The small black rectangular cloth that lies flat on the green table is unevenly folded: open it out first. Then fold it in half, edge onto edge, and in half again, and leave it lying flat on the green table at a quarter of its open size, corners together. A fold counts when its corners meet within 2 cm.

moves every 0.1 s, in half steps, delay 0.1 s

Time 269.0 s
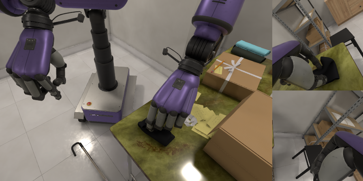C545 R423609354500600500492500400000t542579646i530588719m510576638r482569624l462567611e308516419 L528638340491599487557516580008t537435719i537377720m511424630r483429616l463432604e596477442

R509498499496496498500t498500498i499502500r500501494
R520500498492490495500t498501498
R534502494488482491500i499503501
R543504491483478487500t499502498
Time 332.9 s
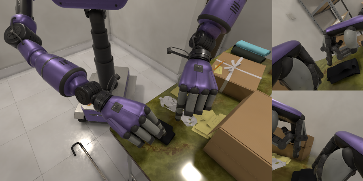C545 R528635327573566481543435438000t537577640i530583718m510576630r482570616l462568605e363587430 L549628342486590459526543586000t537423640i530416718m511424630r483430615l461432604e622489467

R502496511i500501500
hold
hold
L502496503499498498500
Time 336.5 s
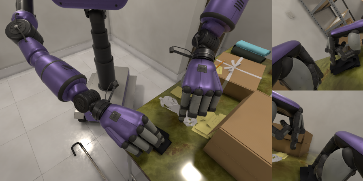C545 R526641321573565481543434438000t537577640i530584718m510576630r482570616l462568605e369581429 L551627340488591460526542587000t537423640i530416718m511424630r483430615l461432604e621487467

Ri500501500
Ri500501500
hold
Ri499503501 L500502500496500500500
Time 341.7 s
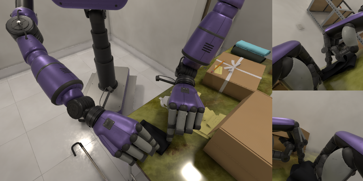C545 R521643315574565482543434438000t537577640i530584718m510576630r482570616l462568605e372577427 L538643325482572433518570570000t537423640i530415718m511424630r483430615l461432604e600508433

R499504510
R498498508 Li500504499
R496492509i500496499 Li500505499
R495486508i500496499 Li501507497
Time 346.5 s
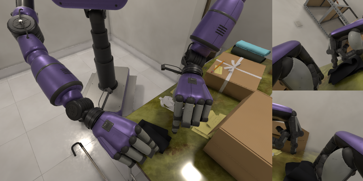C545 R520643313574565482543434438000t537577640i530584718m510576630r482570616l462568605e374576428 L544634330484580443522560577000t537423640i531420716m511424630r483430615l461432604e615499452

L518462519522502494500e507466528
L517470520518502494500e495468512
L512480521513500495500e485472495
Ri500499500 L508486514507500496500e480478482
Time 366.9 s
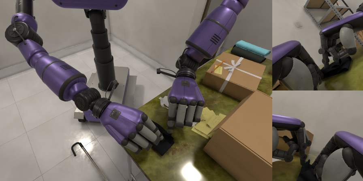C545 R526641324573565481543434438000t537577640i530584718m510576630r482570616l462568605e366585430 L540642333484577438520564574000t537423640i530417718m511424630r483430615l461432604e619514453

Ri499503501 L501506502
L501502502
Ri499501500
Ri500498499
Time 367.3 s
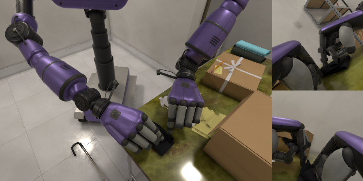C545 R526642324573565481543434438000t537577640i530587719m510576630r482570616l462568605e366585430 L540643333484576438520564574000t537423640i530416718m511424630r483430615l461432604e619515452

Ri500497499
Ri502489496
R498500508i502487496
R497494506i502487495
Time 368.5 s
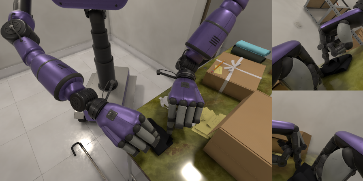C545 R523638320573565481543434438000t537577640i532575714m510576630r482570616l462568605e365581427 L540643333484577438520564574000t537423640i530416718m511424630r483430615l461432604e619515452

R492492498i499503501
R491494501
R495496503
Li499496501
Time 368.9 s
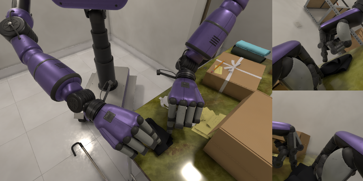C545 R522636318573565481543434438000t537577640i530584718m510576630r482570616l462568605e365578426 L540643333484577438520564574000t536423640i531418717m511424630r483430615l461432604e619515452

hold
Li499495502
hold
L501494502
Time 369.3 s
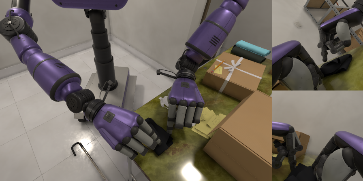C545 R522636317573566482543434438000t537577640i530584718m510576630r482570616l462568605e365577426 L540643333484577438520564574000t536423640i530418717m511424630r483430615l461432604e619515452

L502488503i500499500e482494478
L501482506i500502499e489492486
Re530490503 L502482508e491494489
L506484510503500501500i500503499
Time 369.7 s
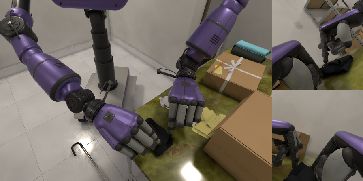C545 R521637317573566482543434438000t537577640i530584718m510576630r482570616l462568605e365577426 L540641333484577438520564574000t537423640i530415718m511424630r483430615l461432604e620514453

L508492514506500499500i500501500
L509486511
L510484513503500498500
L513480513510502497500
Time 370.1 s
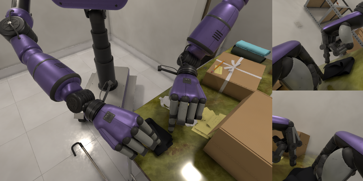C545 R521636317573566482543434438000t537577640i530584718m510576630r482570616l462568605e365577426 L541638335484578439520563575000t537423640i530416718m511424630r483430615l461432604e621511457

L518470508514504496500
L522464506519504496500e493446509
L525462506520504495500e484438500
L522462501519502493500e470430485
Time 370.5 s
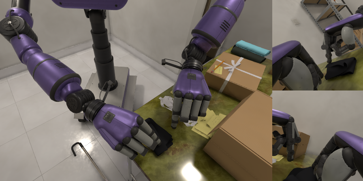C545 R521636317573566482543434438000t537577640i530584718m510576630r482570616l462568605e365577426 L545634337484584447523555580000t537423640i530416718m511424630r483430615l461432604e624504463

L521464497517500493500e461430474
L518470494515500494500
L514476496512500493500
L509486499
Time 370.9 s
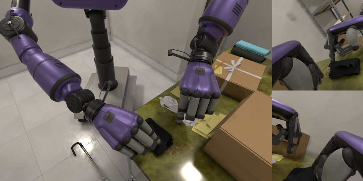C545 R521636317573566482543434438000t537577640i530584718m510576630r482570616l462568605e365577426 L549628337486590458526544586000t537423640i530416718m511424630r483430615l461432604e622491466

hold
hold
hold
R504492511507498508500
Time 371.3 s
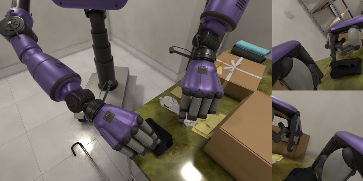C545 R522636317573566482543434438000t537577640i530584718m510576630r482570616l462568605e365577426 L550627337488591461527541587000t537423640i530416718m511424630r483430615l461432604e619486465

R511486514512494516500
R513480511515494521500
R508484509514494524500
R505482509511496523500e583394500
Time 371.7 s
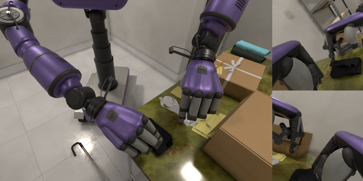C545 R524635319569572489550442435000t537577640i530583718m510576630r482570616l462568605e369563422 L550627337488591461527541587000t537423640i530416718m511424630r483430615l461432604e619486465

R506488515507498519500e565438508
R513500527
R518508531
R519508528
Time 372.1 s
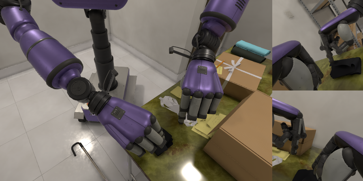C545 R526633321561579495557452433000t537577640i530583718m510576630r482570616l462568605e377548421 L550627337488591461527541587000t537423640i530416718m511424630r483430615l461432604e619486465

R514512524
R510516522
R504522514e532538518
R497526511e531540517
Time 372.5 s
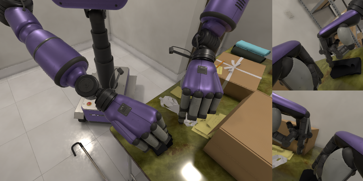C545 R530635325560580495558452434000t537577640i530583718m510576630r482570616l462568605e379550421 L550627337488591461527541587000t537423640i530416718m511424630r483430615l461432604e619486465

R493524509e531536517
R496514505e532530518
R493512504e533524517
R492510502e533522517
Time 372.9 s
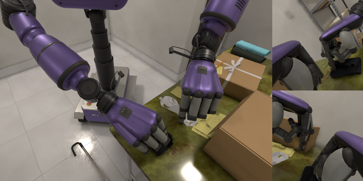C545 R530639325560580495558452434000t537577640i530583718m510576630r482570616l462568605e380554423 L550627337488591461527541587000t537423640i530416718m511424630r483430615l461432604e619486465

R490504499e532520516
R489502497e532518516
R488500495e532518516
R488500495e532520516
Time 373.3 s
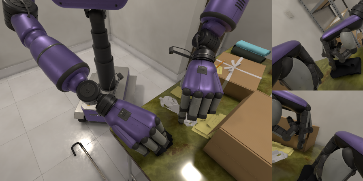C545 R529640323560580495557452434000t537577640i530583718m510576630r482570616l462568605e381555423 L550627337488591461527541587000t537423640i530416718m511424630r483430615l461432604e619486465

R488498495e533520517
R487500498
R490500499
R491502501
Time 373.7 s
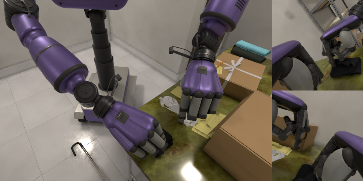C545 R528640321560580495557452434000t537577640i530584718m510576630r482570616l462568605e381555423 L550626337488591461527541587000t537423640i530416718m511424630r483430615l461432604e619486465

hold
hold
hold
R495494508
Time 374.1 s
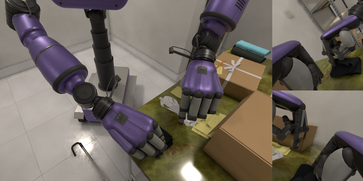C545 R527640320560580495557452434000t537577640i530583718m510576630r482570616l462568605e382555424 L550627337488591461527541587000t537423640i530416718m511424630r483430615l461432604e619486465

R495490508
R494488510
R497490515
R502496520
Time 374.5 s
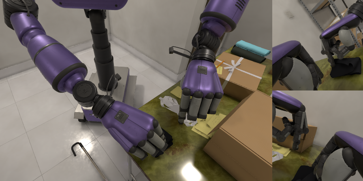C545 R527638320560580494557452433000t537577640i530583718m510576630r482570616l462568605e381554423 L550627337488591461527541587000t537423640i530416718m511424630r483430615l461432604e619486465

R503502521
R505504520
R504504519
R501508518
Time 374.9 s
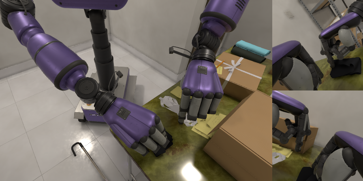C545 R529637322560580494557452433000t537577640i530583718m510576630r482570616l462568605e379553422 L550627337488591461527541587000t537423640i530416718m511424630r483430615l461432604e619486465

R497512511
R494514506
R496512505
R497510506
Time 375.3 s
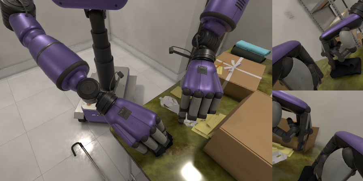C545 R530639324560580495557452433000t537577640i530583718m510576630r482570616l462568605e379555423 L550627337488591461527541587000t537423640i530416718m511424630r483430615l461432604e619486465

R493508504
R488506500
R487502498
R489500497
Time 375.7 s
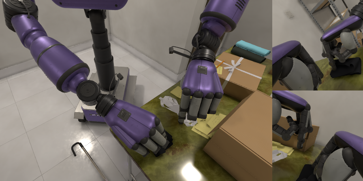C545 R529641323560580495557452434000t537577640i530583718m510576630r482570616l462568605e380556423 L550627337488591461527541587000t537423640i530416718m511424630r483430615l461432604e619486465

R490500499
R490500499
R490500499
R490500499
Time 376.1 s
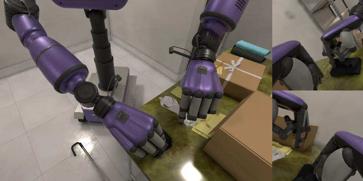C545 R528641321560580495557452434000t537577640i530583718m510576630r482570616l462568605e382556424 L550627337488591461527541587000t537423640i530416718m511424630r483430615l461432604e619486465

R491500501
hold
R492500507
hold
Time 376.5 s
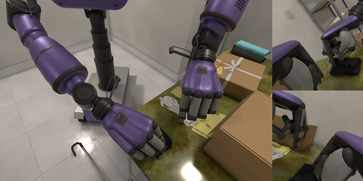C545 R527641319560580495558452434000t537577640i530583718m510576630r482570616l462568605e383556424 L550627337488591461527541587000t537423640i530416718m511424630r483430615l461432604e619486465

hold
R496500509
R496494509
R494486510
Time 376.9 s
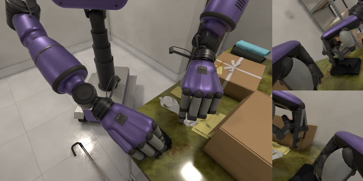C545 R527640319560580495557452434000t537577640i530583718m510576630r482570616l462568605e382556424 L550627337488591461527541587000t537423640i530416718m511424630r483430615l461432604e619486465

R493480509
R491480505
R487484501
R480486498
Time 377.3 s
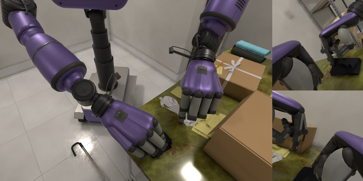C545 R527636319560580494557452433000t537577640i530583718m510576630r482570616l462568605e380552422 L550626337488591461527541587000t537423640i530416718m511424630r483430615l461432604e619486465

R476490495
R476498495
R478506494
R479510496
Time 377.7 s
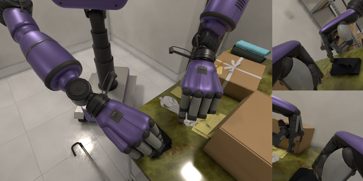C545 R523634317560580494557452434000t537577640i530583718m510576630r482570616l462568605e378550421 L550626337488591461527541587000t537423640i530416718m511424630r483430615l461432604e619486465

R484514500
R489518504e533546520
R491516505e535546521
R488512503
